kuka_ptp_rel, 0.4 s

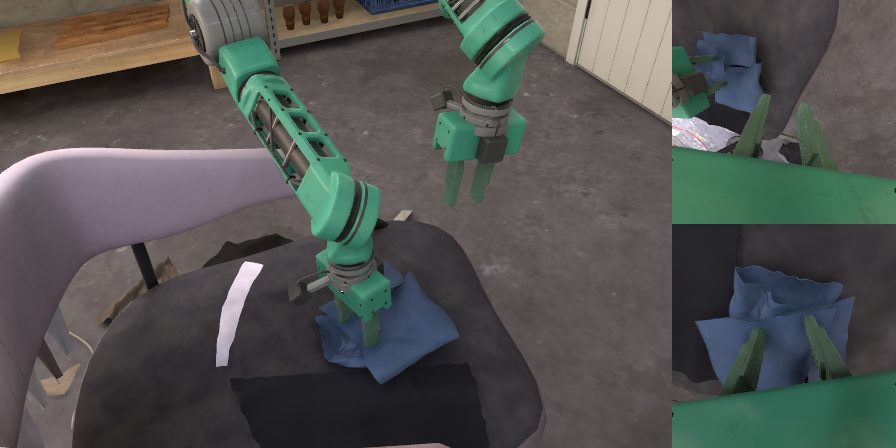R joints -25 31 1 45 155 92 54, 506 10 472, -2 3 -100, -83 -55 -1, 50. L joints -4 -39 77 60 47 -117 59, 413 178 632, 4 -14 -99, -26 96 -14, 34. Torso joints 106. Base. Camera 1064 -16 1171, -76 1 -65, 6 100 -7

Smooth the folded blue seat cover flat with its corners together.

R: PTP_REL {A1 -0.27, A2 -5.30, A3 5.77, A4 8.04, A5 -5.04, A6 11.34, A7 -4.42}
L: PTP_REL {A1 0.05, A2 0.12, A3 -0.06, A4 -0.08, A5 -0.03, A6 0.04, A7 -0.07}
